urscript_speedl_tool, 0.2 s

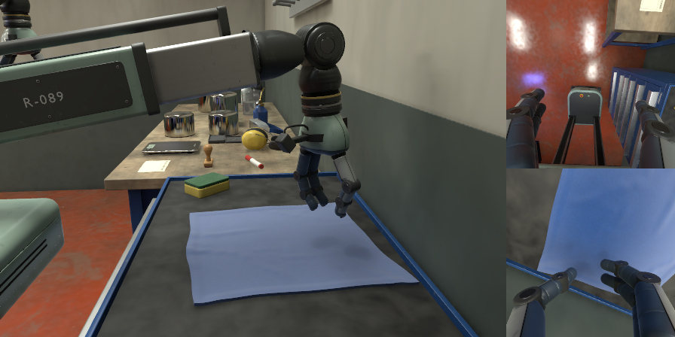R 116 243 614, 10 100 2, -55 4 83, 33, tips 0 -28 145, 12 22 146, -12 22 146. L -564 93 1036, 0 100 0, 100 0 4, 126, tips 0 75 145, 12 -74 147, -12 -74 147. Camera 335, 0 29 96, 100 2 0

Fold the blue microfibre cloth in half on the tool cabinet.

speedl(in_tool([-0.090, -0.183, 0.083, 0.04, -0.02, 0.62]), a=5) # right
rq_move(216) # right
set_thumb([0.000, 0.022, -0.004]) # right
set_index([0.000, -0.003, 0.000]) # right
set_middle([0.000, -0.003, 0.000]) # right
speedl(in_tool([0.000, 0.000, 0.000, 0.00, 0.00, 0.00]), a=5) # left
rq_move(0) # left
set_thumb([0.000, 0.000, 0.000]) # left
set_index([0.000, 0.000, 0.000]) # left
set_middle([0.000, 0.000, 0.000]) # left
